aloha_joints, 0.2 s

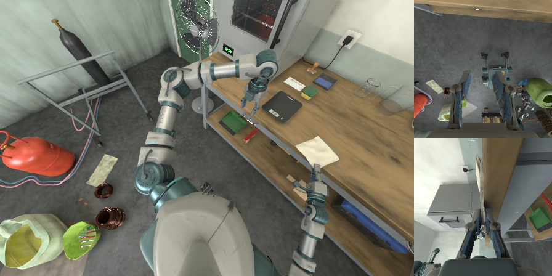R joints 7 31 -8 112 -136 17 -102, 584 -243 903, 93 37 0, 0 -1 -100, 8. L joints 111 37 -85 91 -76 104 51, 516 174 1087, 0 0 -100, -8 -100 0, 47. Torso joints 308. Base. Camera 80 42 1592, 34 31 -89, 66 -75 0
[1.933, 0.638, -1.484, 1.580, -1.335, 1.817, 0.897, 0.49, 0.115, 0.540, -0.139, 1.948, -2.372, 0.299, -1.774, 0.08, 0.308, 0.000, 0.000, 0.000]

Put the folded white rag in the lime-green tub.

[1.933, 0.638, -1.484, 1.580, -1.335, 1.817, 0.897, 0.49, 0.114, 0.539, -0.135, 1.952, -2.373, 0.304, -1.772, 0.03, 0.308, 0.000, 0.000, 0.000]
